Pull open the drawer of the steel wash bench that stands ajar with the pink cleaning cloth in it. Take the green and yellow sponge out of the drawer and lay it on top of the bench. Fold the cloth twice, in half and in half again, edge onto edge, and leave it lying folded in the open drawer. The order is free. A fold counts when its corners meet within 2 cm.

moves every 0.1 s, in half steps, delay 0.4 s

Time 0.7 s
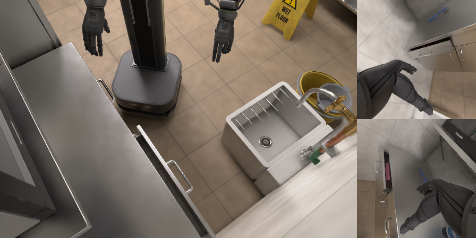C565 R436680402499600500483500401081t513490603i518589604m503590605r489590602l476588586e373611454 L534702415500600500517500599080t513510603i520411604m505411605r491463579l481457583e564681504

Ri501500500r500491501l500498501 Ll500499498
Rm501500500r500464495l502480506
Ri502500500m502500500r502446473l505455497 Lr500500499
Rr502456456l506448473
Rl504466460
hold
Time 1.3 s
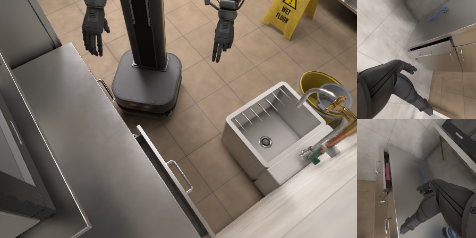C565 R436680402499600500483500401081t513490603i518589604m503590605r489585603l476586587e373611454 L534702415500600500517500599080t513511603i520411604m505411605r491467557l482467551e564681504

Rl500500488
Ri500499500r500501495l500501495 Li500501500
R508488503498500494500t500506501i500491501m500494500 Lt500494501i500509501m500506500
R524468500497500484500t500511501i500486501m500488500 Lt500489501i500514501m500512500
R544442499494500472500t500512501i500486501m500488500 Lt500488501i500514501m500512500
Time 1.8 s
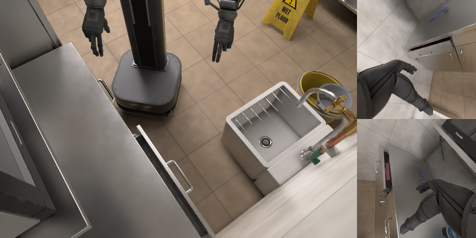C565 R436680402499600500483500401081t513489603i520589604m505590605r491533560l482532553e373611454 L534702415500600500517500599080t513511603i520411604m505411605r491467556l482467550e564681504

R562418497493500460500t500512500i500488500m500488500 Lt500488500i500512500m500512500
R576404496493500452500t500512500i500490500m500488500 Lt500488500i500511500m500512500
R582396496492500448500t500511500i500497500m500489500 Lt500487500i500509500m500512500
R586392494490500447500t500506500i500496500m500495500 Lt500494500i500505500m500505500
R586392496490500445500t500501500i500499500e510494503 Lt500496500m500505500
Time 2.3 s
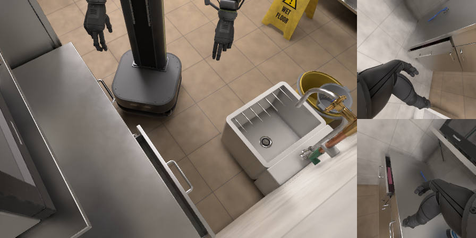C565 R441675402508600498483500401063t513501605i520574606m505578605r491534555l482533550e373611454 L534702415500600500517500599063t513499605i520426606m505422605r491467556l482467550e564681504

R588392496490500445500t500506499i500494499m500497499e516494501 Lt500500499i500502500m500501500
R588394496490498445500t500501500i500499500m500498500e522494500 Lt500494499i500505499m500504499r500499498l500500499
R586394496490498445500t500505500i500497500m500496500 Lt500498500i500501500m500501500r500499500l501500500
R586394496490500445500t500499500i500502500m500500501 Lt500496500i500501500m500503500r500500499
R588394496490500445500t500499500m500501500 Lt500501500i500497500m500500501r500500501
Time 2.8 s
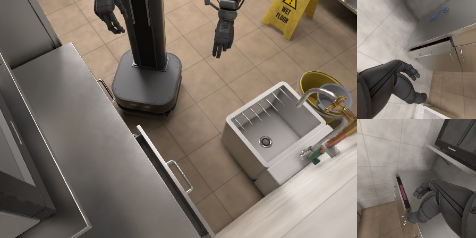C565 R458655400541591493483500401043t513511605i520566606m505567605r491534555l482533550e373610455 L534702415500600500517500599039t513487605i520436606m505435605r491467556l482467550e564681504

R588394494490500445500 Lt500501500i500498500
R590396495490500445500 Lm500499500
R590396495490500445500
R588398496490500445500
R586400496490500447500
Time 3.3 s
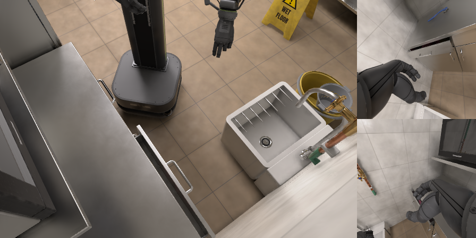C565 R477633398570570488483500401039t513514604i520565605m505565605r491534555l482533550e378609455 L534702415500600500517500599034t513484604i520437605m505437606r492466555l482467550e564681504

R576412496491500453500
R562428497493500460500
R542450499494500472500
hold
R508486501497500492500
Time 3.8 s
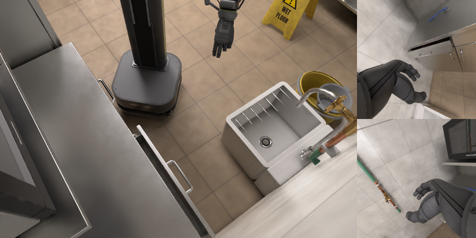C565 R495613397590540485483500401040t513513604i520566605m505566605r491534555l482533550e389609454 L534702415500600500517500599035t513485604i520436605m505436605r492466556l483467550e564681504

hold
hold
hold
hold
hold
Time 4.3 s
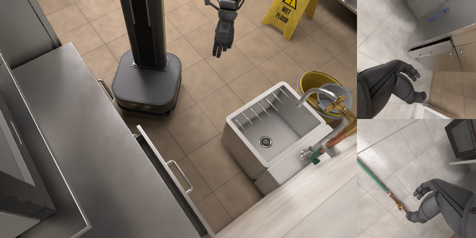C565 R503604396595526484484500401040t513513604i520566605m505566605r491534555l482533550e396610454 L534702415500600500517500599035t513485604i520436605m505436605r492466556l483467550e564681504

L498498504
R494498506 L496496504
hold
hold
L498498504
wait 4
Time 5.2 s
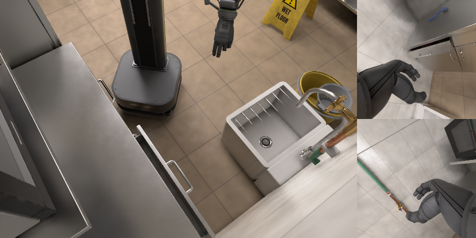C565 R502604396595526484483500401040t513513604i520566605m505566605r491534555l482533550e396610454 L534702415500600500517500599035t513485604i520436605m505436605r492466556l483467550e564681504

R498504504 L498504502
R498514504e504512504 L498514502e500514500
R498526504e504526504 L498526502e500528500
R498540504e504542504 L498540502e500544498
R498552504e502552500 L498550502e500552500
R496564502e500558498 L498562502e498558502
R496564502e500560498 L498564502e498558504
R496564504e500560498 L498564502e498560502
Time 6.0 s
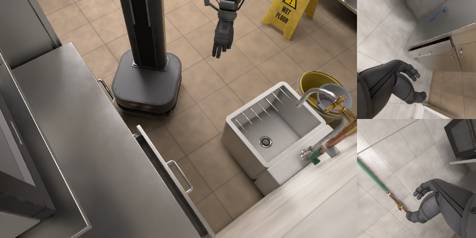C565 R502606396595526484483500401040t513513604i520566605m505566605r491534555l482533550e396611454 L534704415500600500517500599036t513485604i520436605m505436605r492466556l483467550e564683504

R498558504e504558500 L498556502e500558500
R498556504e504558500 L498554502e500556500
R498556504e504558500 L498554504e500556500
R498554504e504558500 L498554502e500556500
R496556504e502558498 L498556502e500556500
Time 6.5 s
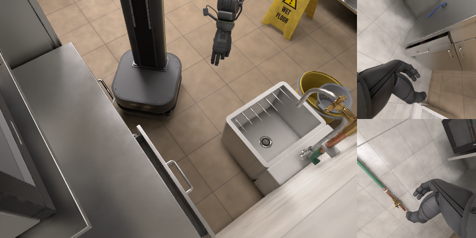C565 R502618396595526484483500401040t513513604i520566605m505566605r491534555l482533550e396622454 L534715415500600500517500599036t513485604i520436605m505436605r492466556l483467550e564694505

R496554502e504558500 L498554502e500556500
R496556502e504560500 L498556502e500558500
R498558502e504562500 L498558502e500560500
R498558504e504562500 L498558502e500560500
R498558504e504562500 L498558502e500560500
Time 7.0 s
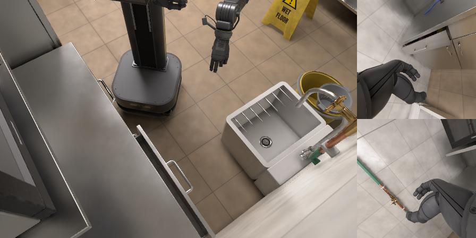C565 R503629396595526484483500401040t513513604i520566605m505566605r491534555l482533550e396633454 L534727415500600500517500599036t513485604i520436605m505436605r492466556l483467550e564705505

R498558504e504562500 L498556502e500560500
R498558504e504562500 L498558502e500560500
R498558502e504562500 L498558502e500560500
R498558502e504562500 L498558502e500560500
R498558502e502562500 L498558502e500560500
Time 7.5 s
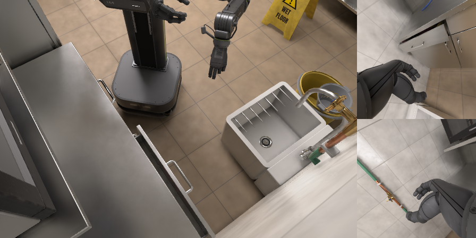C565 R502641396595526484483500401040t513513604i520566605m505566605r491534555l482533550e396644454 L534738415500600500517500599036t513485604i520436605m505436605r492466556l483467550e564716505

R498558504e502560500 L498556502e500560500
R496554504e502558500 L498554502e500558500
R496546504e504556502 L498546502e500556498
R496536502e506550502 L498536502e502548496
R498522502 L498522502
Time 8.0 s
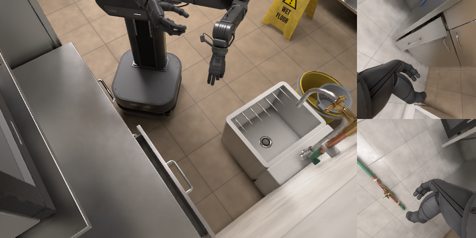C565 R503652396595526484483500401040t513513604i520566605m505566605r491534555l482533550e396656454 L534750415500600500517500599036t513485604i520436605m505436605r492466556l483467550e564728505

hold
hold
hold
E502499
E519491
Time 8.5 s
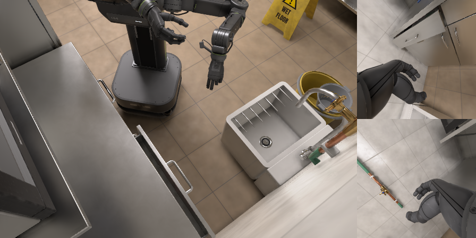C565 R502661396595526484483500401040t513513604i520566605m505566605r491534555l482533550e396666454 L534759415500600500517500599036t513485604i520436605m505436605r492466556l483467550e564738504

E548477
E579462
R498500504 E596454
E591456
L500498502 E565469
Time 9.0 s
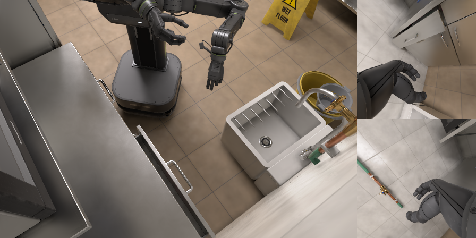C565 R502661396595526484483500401040t513513604i520566605m505566605r491534555l482533550e396667454 L534759415500600500517500599036t513485604i520436605m505436605r492466556l483467550e564739504

hold
hold
hold
hold
hold
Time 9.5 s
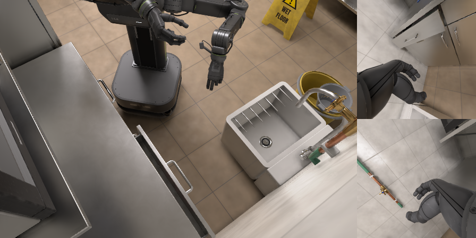C565 R503662396595526484483500401040t513513604i520566605m505566605r491534555l482533550e396667454 L534759415500600500517500599036t513485604i520436605m505436605r492466556l483467550e564739504

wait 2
L498500499
L500502491497498503500
L501506478493494506500e498512490
L503510462487490510500e495522487
L506514446484486513500e493530477
L505518428478484516500e488538467
L504524410475482517500e488542458
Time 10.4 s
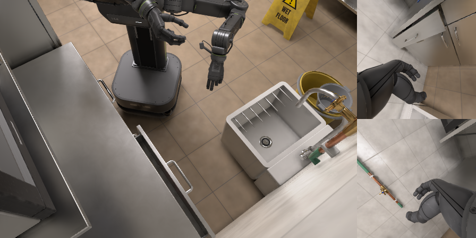C565 R502662397595526484483500401040t513513604i520566605m505566605r491534555l482533550e396667454 L534759415500600500517500599036t513485604i520436605m505436605r492466556l483467550e564739504

L502528396472480520500e485546450
L496530385468482519500e481546439
L489532375464482517500e478546431
L479530367461486516500e474542423
L468528362459490513500e472536414
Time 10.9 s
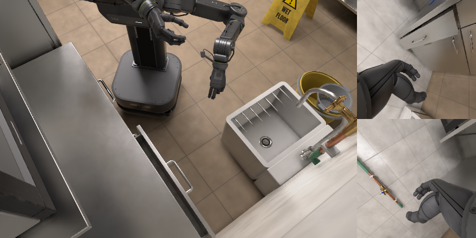C565 R502662397595526484483500401040t513513604i520566605m505566605r491534555l482533550e396667454 L535763404491599489507511599036t513485604i520436605m505436605r492466556l483467550e563744499

L456522361457496508500e468528408
L446516363458502501500e466520402
L437506368456508496500e465508400
L430496376456514490500e467496401
L427488387456520485500e468484403
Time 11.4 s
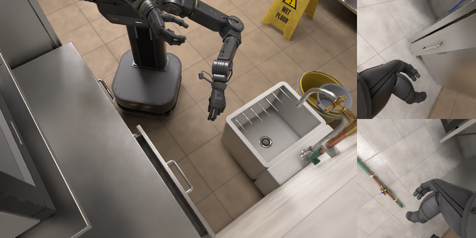C565 R502662396595526484483500401040t513513604i520566605m505566605r491534555l482533550e396667455 L532769378482593467494533594036t513485604i520436605m505436605r492466556l483467550e559752485

L428480401459524480500e470472408
L433476414462528477500e473464416
L441472426466530472500e474458423
L450472439469532471500e478454431
L461472450474530469500
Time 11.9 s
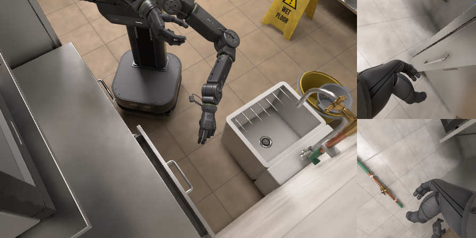C565 R502662396595526484483500401040t513513604i520566605m505566605r491534555l482533550e396667455 L521770351482581444500557582036t513485604i520436605m505436605r492466556l483467550e553753466

L471474461478528471500
L480476472483526473500
L489480480487522475500
L495484487492516479500
L500488491494512484500
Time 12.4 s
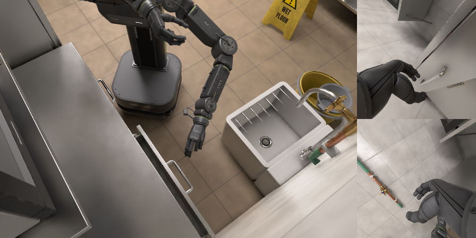C565 R502662396595526484483500401040t513513604i520566605m505566605r491534555l482533550e396667455 L510766336482570431526571565036t513485604i520436605m505436605r492466556l483467550e548745452

hold
hold
hold
hold
L493514482t500499500i500501500m500501500
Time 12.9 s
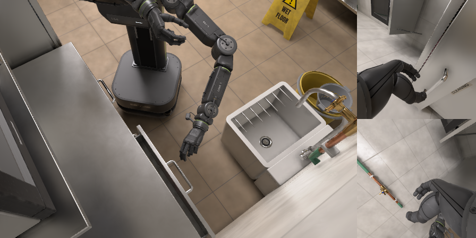C565 R502662396595526484483500401040t513513604i520566605m505566605r491534555l482533550e396667455 L507762331483566427546571554036t513485604i520436605m505436605r492466556l483467550e547737445

L486530461501500498500t500496500i500502500m500502500r500500499l500500499
L483542449t500500501i500501500m500501500l500501500
L485542450t500500501l500501500
L487538455t500501500
L490536458
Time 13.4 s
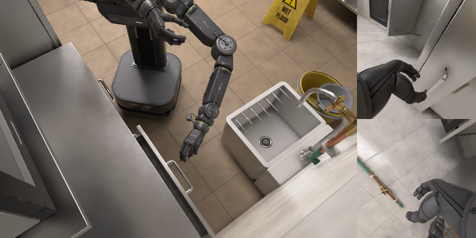C565 R503662397595526484483500401040t513513604i520566605m505566605r491534555l482533550e396667455 L507763329483566427548570553035t513485604i520437605m505437605r492466556l483467550e546736444

L489536460l500499500
L487532464
L491524476
L495512487
hold
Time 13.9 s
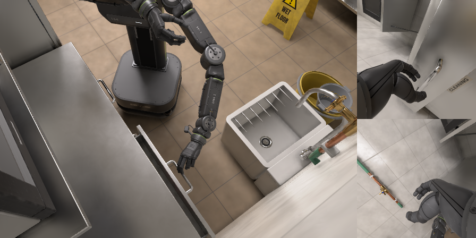C565 R503662396595526484483500401040t513513604i520566605m505566605r491534555l482533550e396667455 L505771320483567427549570553033t513484604i520438605m505438605r492466555l482468550e534739435

Lt500498500i500503500m500503500
Lt500495500i500505500m500505500
Li500505500m500505500
Lt500496500i500505500m500505500
Lt500496500i500505500m500505500
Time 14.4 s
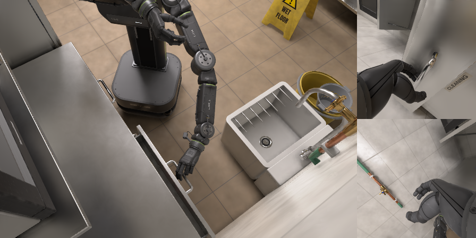C565 R502662396595526484483500401040t513513604i520566605m505566605r491534555l482533550e396667455 L504776315484567427548570553033t513484604i520438605m505438605r492466555l482467550e524741429

Li500505500m500505500
Lt500496500i500505500m500505500
Lt500496500i500505500m500505500
Lt500496500i500505500m500501500
Lt500496500
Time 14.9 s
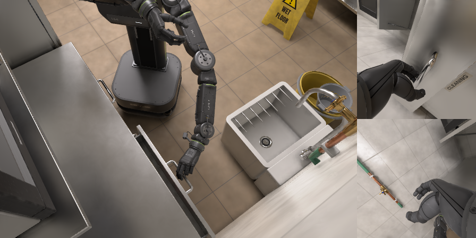C565 R502662396595526484483500401040t513513604i520566605m505566605r491534555l482533550e396667455 L504776315484567427548570553020t513478604i520445605m505445605r492466555l482467550e524741429

Lt500496500
Lt500499500m500503499
Lt500493498i499504499m500506498r500500499l500500499
Lt501487495i499507497m500509496r500500497l500500498
Lt501485494i499508497m499510496l501500498
Lt501491496i499505498l501500498
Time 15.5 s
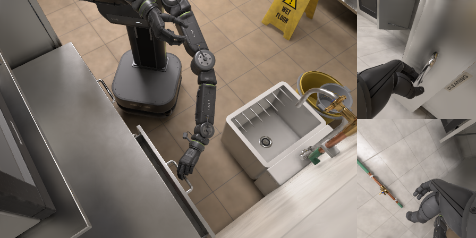C565 R502662396595526484483500401040t513513604i520566605m505566605r491534555l482533550e396667455 L504776315484567427548570553008t513471604i520452605m505448606r492466555l482467550e524741429

Lt501492497r500500498l501499498
L499494506r500500498
Lr500500498l500500498
Lr500500498l500500498
hold
Lt501494498m500507497r500499498l500500498
